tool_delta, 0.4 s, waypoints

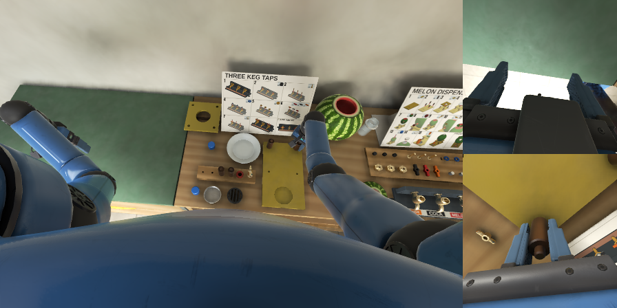R 320 907 445, 0 100 0, -77 0 64, 27. L -601 717 344, 0 100 0, 100 0 -9, 94. Base. Camera 954, 0 91 41, 100 0 0

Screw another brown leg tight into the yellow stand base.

R500500500500500610494 L500500500 B500500500
